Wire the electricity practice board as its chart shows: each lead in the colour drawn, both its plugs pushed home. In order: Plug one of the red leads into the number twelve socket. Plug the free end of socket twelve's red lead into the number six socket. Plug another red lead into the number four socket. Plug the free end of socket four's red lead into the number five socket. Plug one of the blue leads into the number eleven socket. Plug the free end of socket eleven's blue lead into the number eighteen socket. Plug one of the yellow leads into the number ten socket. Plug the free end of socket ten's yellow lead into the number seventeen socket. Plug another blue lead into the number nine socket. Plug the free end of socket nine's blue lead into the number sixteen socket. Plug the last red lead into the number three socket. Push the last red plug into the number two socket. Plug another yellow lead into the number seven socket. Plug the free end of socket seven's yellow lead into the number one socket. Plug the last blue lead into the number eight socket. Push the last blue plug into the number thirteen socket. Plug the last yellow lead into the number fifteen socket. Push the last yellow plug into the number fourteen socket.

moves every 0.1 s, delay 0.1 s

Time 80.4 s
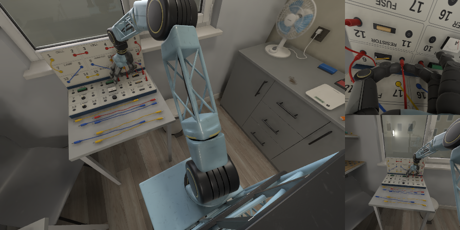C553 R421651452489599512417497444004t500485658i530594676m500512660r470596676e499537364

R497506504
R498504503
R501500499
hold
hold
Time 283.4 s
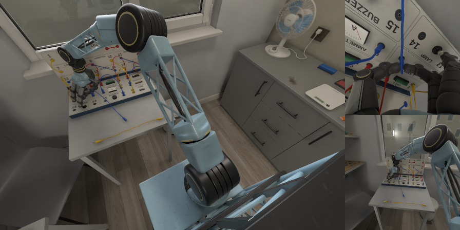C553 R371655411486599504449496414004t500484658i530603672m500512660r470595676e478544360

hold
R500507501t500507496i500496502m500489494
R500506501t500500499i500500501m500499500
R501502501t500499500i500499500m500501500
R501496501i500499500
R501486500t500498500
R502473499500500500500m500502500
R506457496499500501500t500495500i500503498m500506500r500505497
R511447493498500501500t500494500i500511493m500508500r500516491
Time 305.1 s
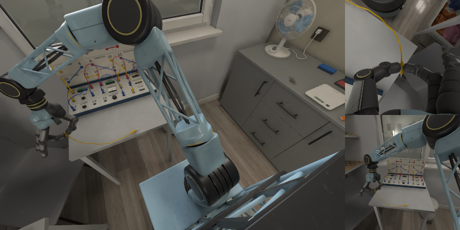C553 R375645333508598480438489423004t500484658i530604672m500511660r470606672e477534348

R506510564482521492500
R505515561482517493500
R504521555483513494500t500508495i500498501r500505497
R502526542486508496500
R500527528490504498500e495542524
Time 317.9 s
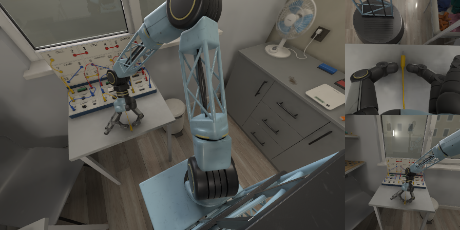C553 R442667356511586450407491464016t500479658i530625657m500518660r470624657e514530362

Rt500504500m500495500
Rt500503500m500495500
Rt500503500m500495500
Rt500503500m500495500
R500500500t500500499m500498499
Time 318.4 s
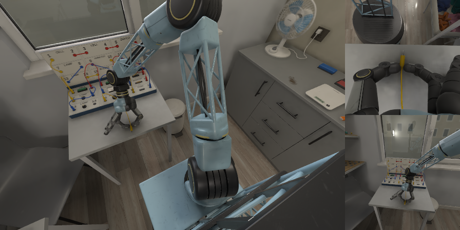C553 R441668356511586450407491464005t500484658i530625657m500512660r470624657e514530362

R499496500t500503498i500497503m500493496r500498502
R498490501501499501500t500506496i500493506m500489493r500494505
R492478505504498502500t500505497i500491508m500492495r500490508
R484468509507496503500t500503498i500492507m500495497r500491507
R471467515512493505500i500492506r500492506
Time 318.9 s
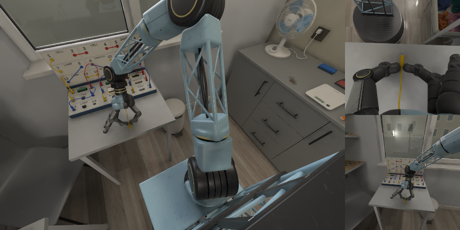C553 R439661358510588454408490462004t500483658i530618663m500511660r470617663e515527359

R459473522518490507500i500492506r500492505e488485478
R451480526522487510500t500504497i500494504m500494496r500492505
R447485529523486513500t500505497m500493496r500492505
R446487531523485516500m500492495r500492505
R447488532523485518500t500506496i500497502m500490494r500492505
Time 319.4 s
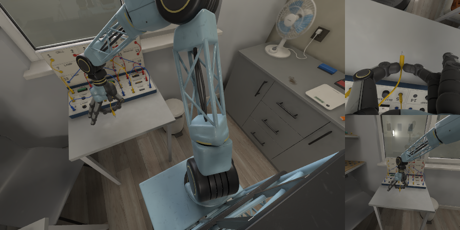C553 R415649372499599488420492441004t500483658i530608670m500511660r470606671e509520348

R448488534522485519500t500507496i500495503m500489494
R450490534521485520500t500508495m500489493
R455495531518487520500t500509495i500498501m500487493r500499500
R462500526515488519500i500498501
R470507520512491516500
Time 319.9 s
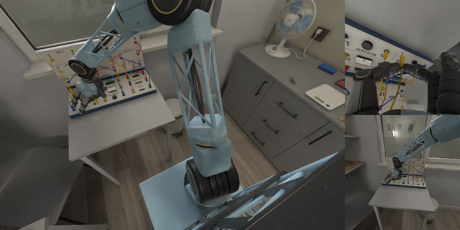C553 R387644389465592518441493419004t500483658i530604673m500511660r470599675e504520345

R479512515509494513500i500498501r500498501
R486512509506497509500i500498501m500486492r500497501
R492509505504498506500
R496504502i500498501r500497501
Rt500508496i500498501m500488494
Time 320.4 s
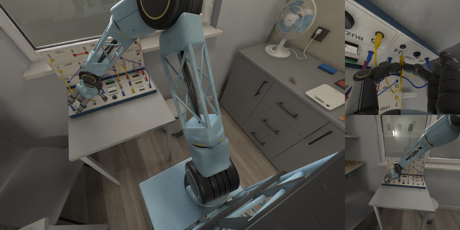C553 R378649395449582525449494414004t500483658i530601674m500511660r470596676e499522346

R500500500t500506497i500497501m500492496r500498501
Rt500505498m500493497
Ri500498501
Ri500497501
Ri500497501
hold
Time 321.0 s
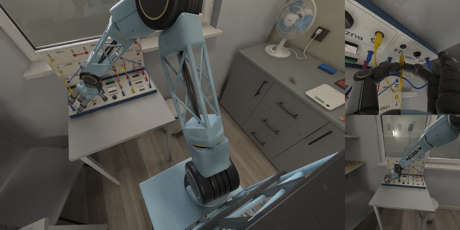C553 R378649395448582525449494414004t500484659i530597676m500511661r470594677e498522345

R500501500
R500503499501500500500
R500505497502500499500
R501504497
R501503499t500505497i500499500m500492495r500501499
R500502501m500492496
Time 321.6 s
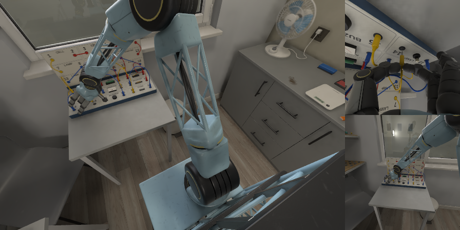C553 R378651395449582526449496414004t500484659i530595676m500511661r470594677e496521343

hold
R500501499
hold
hold
Rt500506497m500490495
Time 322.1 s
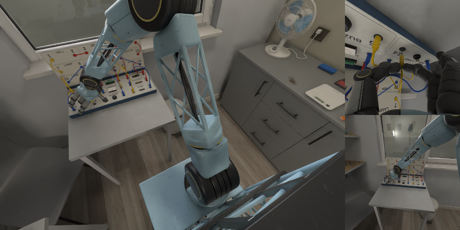C553 R378651394449582526449496414004t500484658i530594676m500511661r470595676e495521343

Rt500507496m500489494
Rt500509495i500501500m500487492
Rt500510495m500485491
R500502500t500511494m500483490
hold
R501502500
hold
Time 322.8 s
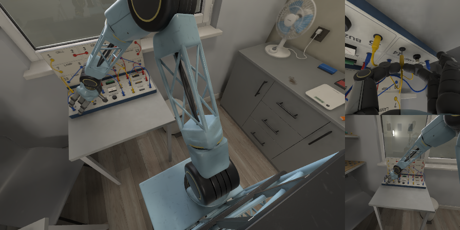C553 R378651395449582526449496414004t500484658i530595676m500511661r470595676e495521342

R502502499
hold
R502502499
R502502499
R503502499
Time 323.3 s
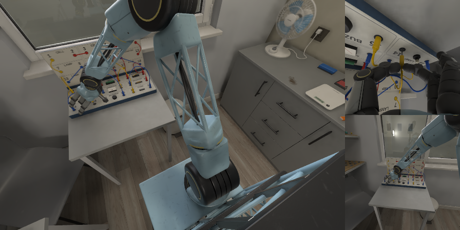C553 R378651394449582526449496414004t500484659i530595676m500511661r470595676e495521342

hold
R503502499
R503502498
R504502498
R504502498
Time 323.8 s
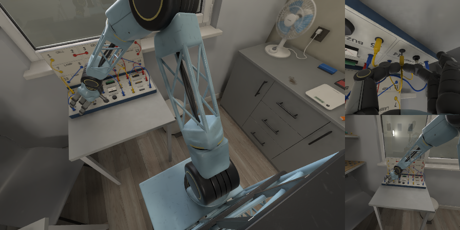C553 R379651393449582526449496414004t500484659i530595676m500511661r470595676e496520341

R504502498
R503502498
R503501498
R504501498
R503502499
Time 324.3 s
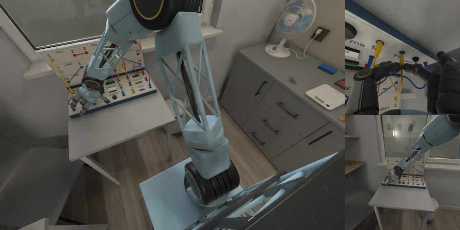C553 R381651392449582526449496414004t500484659i530595676m500511661r470595676e497519340

hold
hold
R500497500
R500494500
R501494500
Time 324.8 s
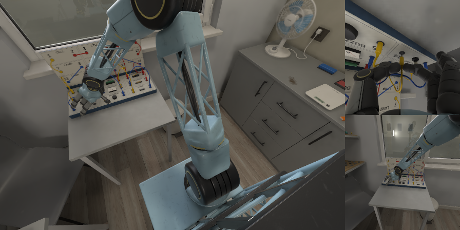C553 R382650392449582526450496414004t500484659i530595676m500511661r470595676e497519340

Rt500510494i500499500m500485491r500500501
Rt500507496i500498501m500490494r500499501
Rt500506497m500491495
Ri500500501r500499500
hold
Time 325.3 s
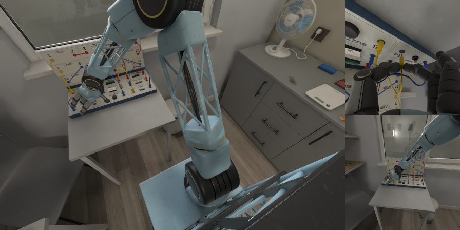C553 R382649392449582526449496414004t500484659i530594677m500511661r470594677e498518340

Ri500501500
hold
hold
R499500502496500495500e506508516
R498499503492500490500
R498499504490499488500i500501499r500501500e503517527
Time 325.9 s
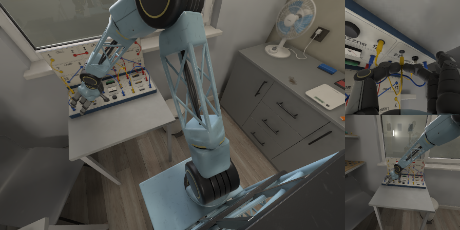C553 R382649393453585523449496414004t500484659i530595677m500511661r470594676e499519343

R498498501491499489500t500508495m500488493e495514517
R498499499494499493500t500509495i500500499m500487493
Rt500510494m500485491
Rt500508495i500499500m500488493r500499500
R500499500t500506496m500491495
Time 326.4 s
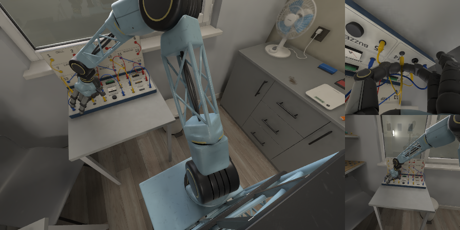C553 R381649393465593513449493414004t500484659i530594676m500511661r470595676e499525351

hold
hold
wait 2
R500501500
hold
R501502499
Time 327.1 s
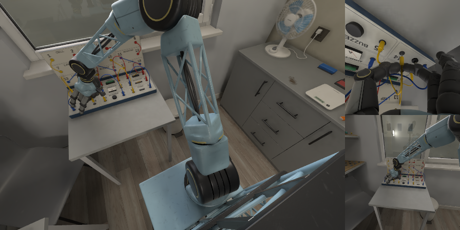C553 R381649393465593513449493414004t500484659i530594676m500511661r470594676e499525351

R500502499
R499503501
R498504501
R500504500
R501503498
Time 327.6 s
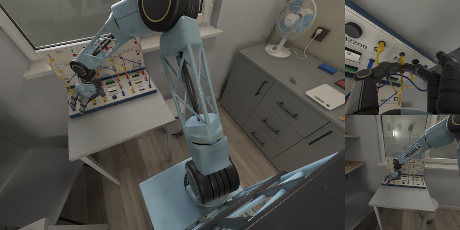C553 R381651393465593513449493414004t500484659i530594676m500511661r470594676e498526351

R502502498
R501502498
hold
R500501499t500507496m500490494r500501500
Rt500508496m500488493
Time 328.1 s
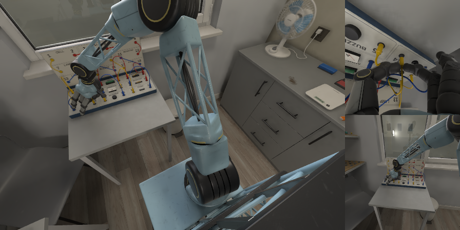C553 R381652392465593514449493414004t500484659i530594676m500511661r470594676e498526351

hold
Rt500506497m500491495r500499500
hold
R500501500t500507496m500490494
R500503500m500489494r500501500
R500506500t500508496m500487493
R500509499t500509494m500485491
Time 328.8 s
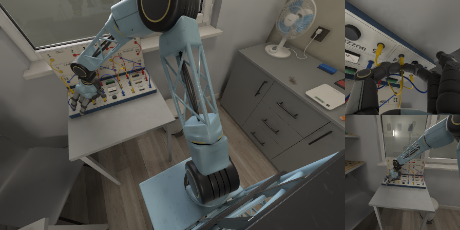C553 R381652392465593514449493414003t500484659i530594676m500511661r470595676e498526351

R500510499t500511494m500483490
R501511500t500512493m500481488
R501512500t500513493m500479487
Rt500514492m500477485
hold
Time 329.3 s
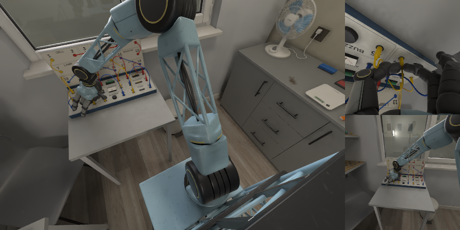C553 R381654392464592514450494414004t500484658i530594676m500511661r470595676e497527352

hold
hold
hold
R500509501
R499509502
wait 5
R500507501t500512493i500503499m500480487r500502499
R500505501t500504496i500513493m500492493r500514492
R500503501t500494499i500525485m500506498r500520488
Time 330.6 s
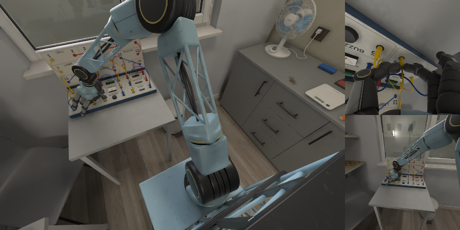C553 R381654393465592514450494414004t500484658i530595676m500512661r470595676e497527352

R500498501t500491500m500511499r500521487
R500491500t500490501i500515489m500512501r500519486
R501484499t500491501i500510492m500508501r500512491
R503477496t500496501r500507494
R504470493500501499500t500499500i500504497
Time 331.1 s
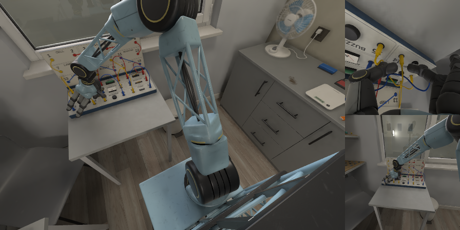C553 R381651392465593514449493414023t500476658i530620660m500522660r470622659e498526351

R507467486499501496500t500501500i500502499
R510467480497502493500
R513467475494504491500
R514468473493505489500
R512474477493504490500
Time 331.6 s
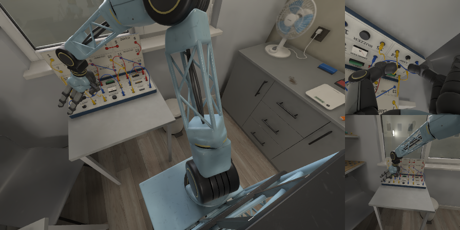C553 R386634384473596511446494416025t500475658i530625657m500523660r470624657e503518342

R508482483494502492500
R505491492497501495500
hold
hold
hold
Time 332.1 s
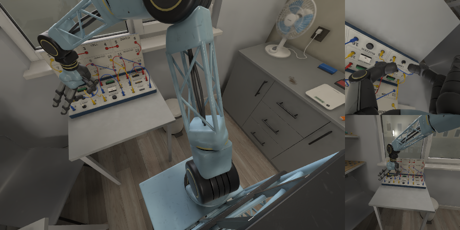C553 R391626376484599505442495419025t500475658i530625657m500523660r470624657e503515337

hold
hold
R502497493498502498500t500496500m500504500
R506493484497504497500t500493500m500507500
R510487471496508495500t500489501m500510500
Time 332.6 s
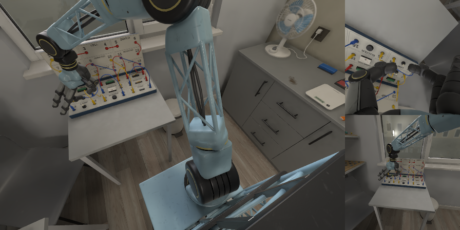C553 R391625374486599503440494420027t500474658i530625657m500524660r470624657e503515337

R516483460494511493500t500488504m500511504
R523483455494515493500t500487509m500512509
R530485456495519495500t500490510m500510511
R533486459497521497500t500494508m500507508
R532488463498521499500t500496505
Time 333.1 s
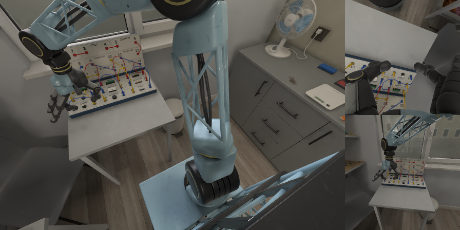C553 R403617353495600498421495439060t500458666i530625657m500541669r470624657e507507322

R526491472499517499500t500497503
R518494481499512499500t500500501
R508498492t500500499
R503499498t500503498
Rt500501499
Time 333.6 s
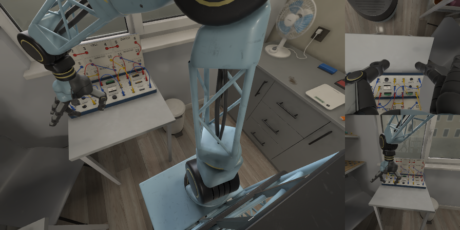C553 R413613342495600498409495459065t500454671i530625657m500543672r470624657e515501303

hold
hold
hold
hold
hold
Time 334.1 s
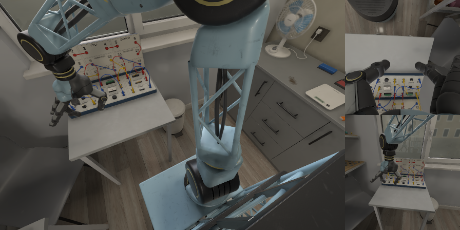C553 R413613342495600498409495459064t500456670i530625657m500543672r470624657e515501303

hold
hold
hold
hold
hold
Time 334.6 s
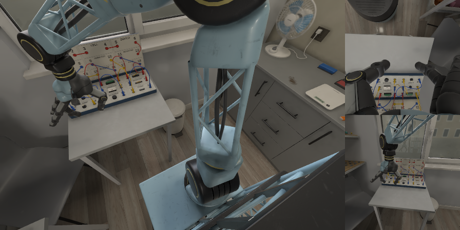C553 R413613342496600498409495459064t500456670i530625657m500543672r470624657e515501303

done
